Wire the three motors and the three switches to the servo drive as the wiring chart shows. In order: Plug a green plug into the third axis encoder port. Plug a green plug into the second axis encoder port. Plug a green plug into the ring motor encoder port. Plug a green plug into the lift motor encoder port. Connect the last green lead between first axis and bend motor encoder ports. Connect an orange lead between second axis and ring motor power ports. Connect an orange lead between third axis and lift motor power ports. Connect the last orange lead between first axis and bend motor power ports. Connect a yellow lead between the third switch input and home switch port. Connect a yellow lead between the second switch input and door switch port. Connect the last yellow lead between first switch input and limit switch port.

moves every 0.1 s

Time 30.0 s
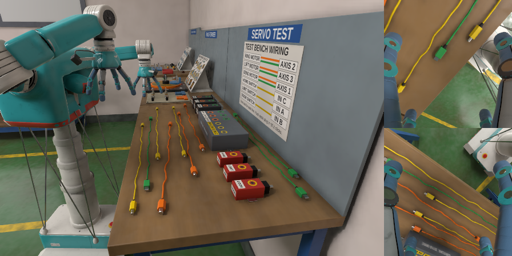C523 R436543424500600500501500600126t500427623i572500623m500572623r428500623e399516367 L443567528500600500499500400126t500573623i573500623m500427623r427500623e427523598

R499499500t500501500i499500500m500499500r501500500 L499499500
Rt500502500i497500501m500497501r503500501
Rt500519505i484500504m500484504r516500504 L499498500
Rt500524506
Rt500525504i484500503m500484503r516500503
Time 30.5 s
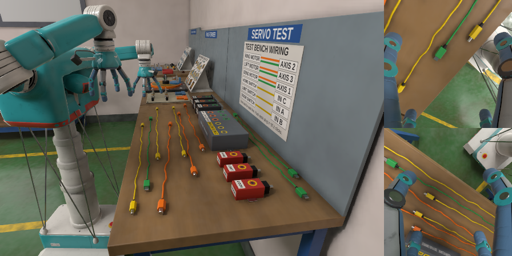C523 R436543424500600500501500600104t500443628i561500626m500561626r439500626e399516367 L443567528500600500499500400126t500573623i573500623m500427623r427500623e427523598

Rt500528500i485500502m500485502r516500502
Rt500530495i487500501m500487501r516500501
Rt500530491i490500500m500490500r516500500
Rt500528487i493500499m500493499r516500499
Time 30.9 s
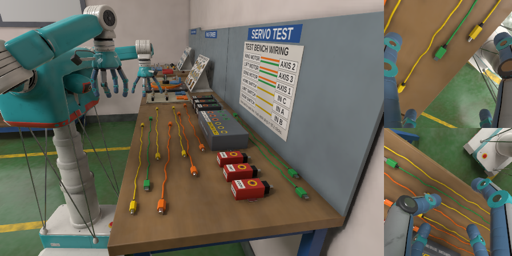C523 R436543424500600500501500600047t500484622i544500628m500544628r460500628e399516367 L443567528500600500499500400126t500573623i573500623m500427623r427500623e427523598

Rt500525483i494500499m500494499r515500498
Rt500521483i495500498m500495498r515500497
Rt500517485i495500498m500495498r515500496
Rt500513488i495500498m500495498r514500495
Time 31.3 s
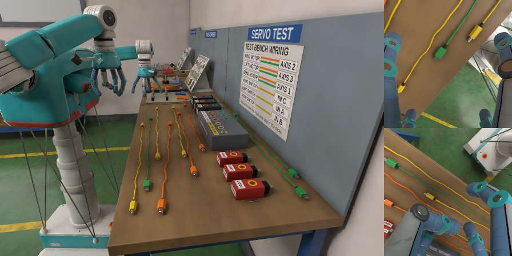C523 R436543424500600500501500600013t500511602i538500626m500538626r478500624e399516367 L443567528500600500499500400126t500573623i573500623m500427623r427500623e427523598

Rt500512488i495500498m500495498r514500495
Rt500510484i495500498m500495498r514500494
R499497500r513500493
R498496500r513500492
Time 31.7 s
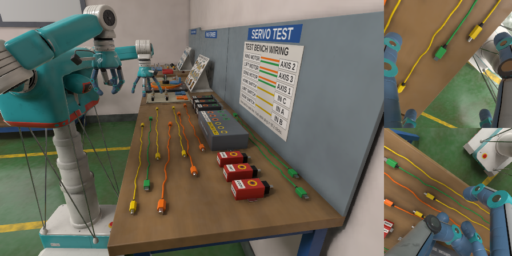C523 R436542424500600500501500600000t500523586i533500624m500533624r494500617e399516368 L443567528500600500499500400126t500573623i573500623m500427623r427500623e427523598

Rt500501496r512500492
Rr511500491
Rr511500491
Rr510500490
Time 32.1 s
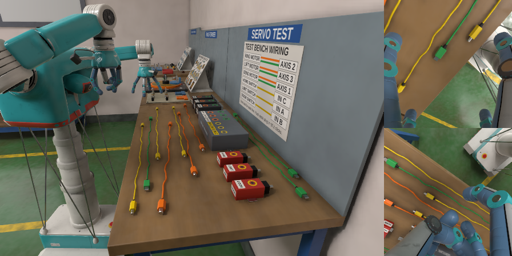C523 R435542424500600500501500600000t500523583i532500623m500532623r508500607e399516367 L443567528500600500499500400126t500573623i573500623m500427623r427500623e427523598

Rr509500490 B500500499
Rt500500501r508500489 B500500495
Rr507500490 B500500486
Rt500500502r506500491 B500500475
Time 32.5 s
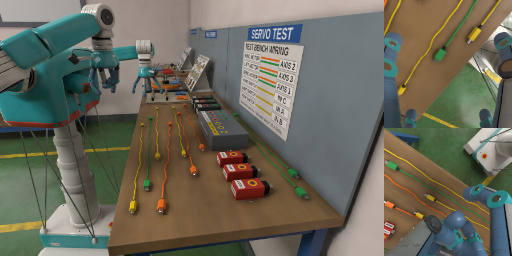C523 R434542422500600500503500600000t500524583i532500623m500532623r514500599e397516367 L443567526500600500497500400126t500573623i573500623m500427623r427500623e428523597

Rr505500491 L498498499 B500499465
R498499499 B500498458
Rr505500491 B500497451
L500499499 B500495443
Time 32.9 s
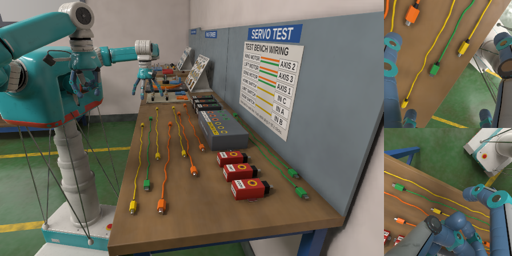C523 R422542411500600500517500599000t500525582i532500623m500532623r514500597e380516362 L446567513500600500483500401126t500573623i573500623m500427623r427500623e440523587

B500493438
B500491433
R499498500t500499503 L500498500 B500489429
B501486425
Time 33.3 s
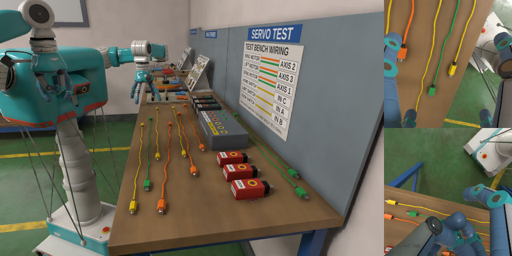C523 R402542399500600500537500593000t500525582i532500623m500532623r514500597e352516360 L447567494500600500463500407126t500573623i573500623m500427623r427500623e456523567

Rr504500491 B502484423
Rt500499503 B503481422
B504478426
R500499499r504500491 L500499500 B504476432
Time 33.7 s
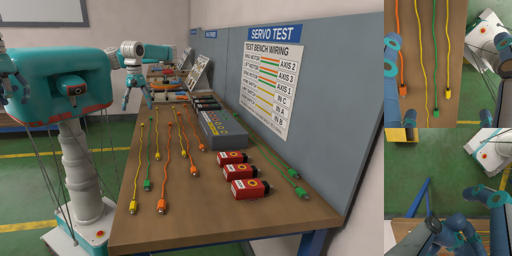C523 R376542389500600500559500580000t500525582i532500623m500532623r514500596e317516364 L443567469500600500441500420126t500573623i573500623m500427623r427500623e471523538

B503473439
Rr504500491 B502470442
B502468442
B502466447
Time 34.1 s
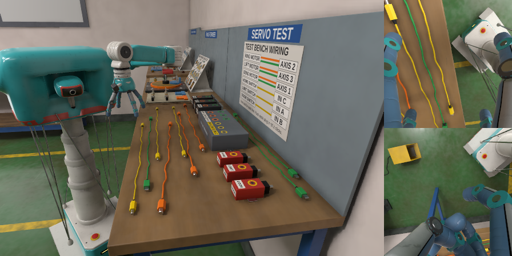C523 R353542386500600500575500566000t500525581i532500623m500532623r514500595e291516374 L437567449500600500425500434126t500573623i573500623m500427623r427500623e478523511

B502463459
B501461471
R501498501 B500459476
B499458480
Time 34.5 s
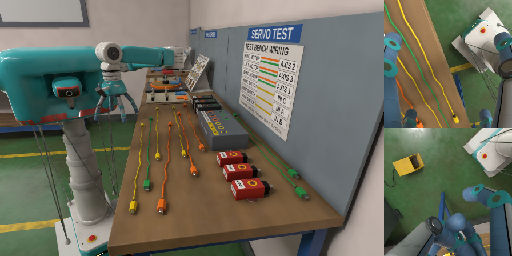C523 R342542385500600500582500557000t500525581i532500623m500532623r514500595e276516382 L432567439500600500418500443126t500573623i573500623m500427623r427500623e480523493

R499498501 B499457486
B498456491
Rr504500491 B502455500
B512455501
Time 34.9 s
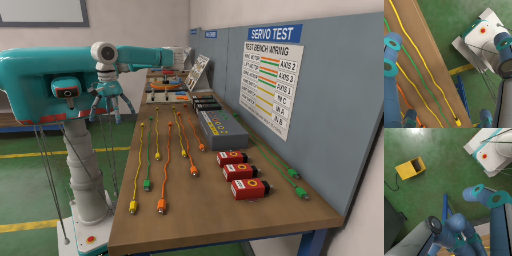C523 R338541385500600500585500553000t500525581i532500623m500532623r514500595e271516385 L430567434500600500415500447126t500573623i573500623m500427623r427500623e481523486

B527455513
L503501497 B539456518
R504500497t500498504 B547457520
B552458521
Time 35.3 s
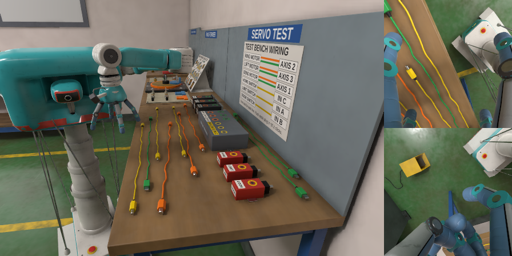C523 R347542367500600500585500552000t500525580i532500623m500532623r514500595e279516372 L440567416500600500415500448126t500573623i573500623m500427623r427500623e489523469

Rt500498505 B552459522
R500498501t500499505 B547460522
B537460523
B523461523
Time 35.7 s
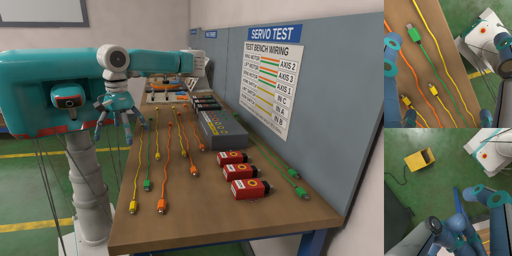C523 R357542351500600501586500552000t500525581i532500623m500532623r514500594e289516355 L450567399500600501414500448126t500573623i573500623m500427623r427500623e500523451

Rr504500491 B510461525
B503461532
B504462539
L501500500 B508463545
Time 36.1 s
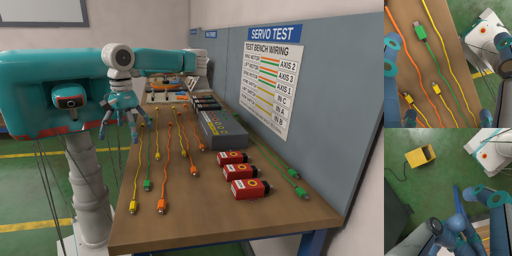C523 R363542348500600500583500555000t500525580i532500623m500532623r514500595e295516348 L453567400500600500416500445126t500573623i573500623m500427623r427500623e503523451

B512464566
R502499501 L501499502 B515465581
B518468591
B519471596
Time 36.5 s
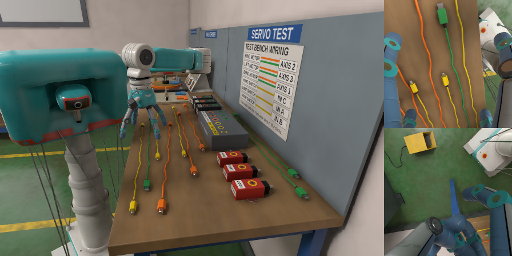C523 R386542341500600500573500568000t500525581i532500623m500532623r514500594e316516332 L467567407500600500427500432126t500573623i573500623m500427623r427500623e507523464

B520473601
R500498501 L500498501 B522477602
Rr504500491 B522480600
B521483597
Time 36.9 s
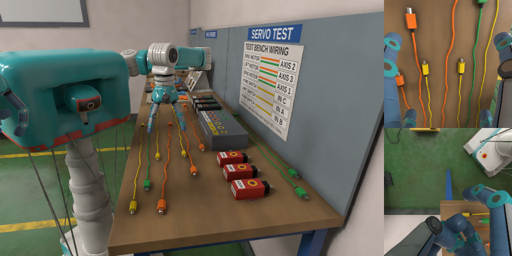C523 R418542338500600500557500582000t500525580i532500623m500532623r514500594e351516314 L482567420500600500443500418126t500573623i573500623m500427623r427500623e508523484

B520486590
B518489581
B515491572
B512493555
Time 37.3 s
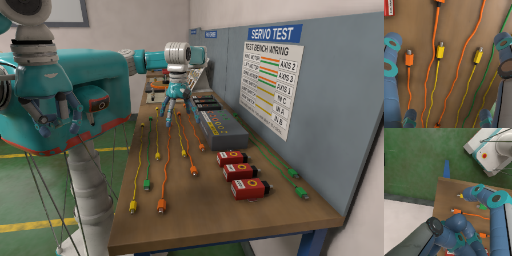C523 R442542341500600500541500591000t500525580i532500623m500532623r514500594e383516305 L491567433500600500459500409126t500573623i573500623m500427623r427500623e505523502

B508495534
R497498500
L498498500
R497498500 L498498500
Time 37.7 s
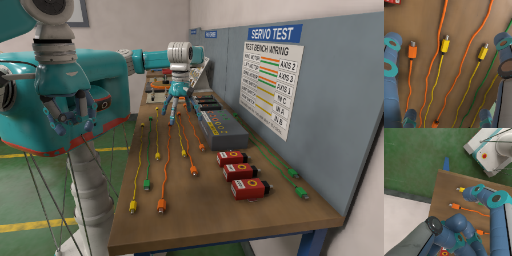C523 R447542342500600500537500593000t500525581i532500623m500532623r514500594e392516303 L492567437500600500463500407126t500573623i573500623m500427623r427500623e503523507

hold
Rr504500491
hold
Rt500498505
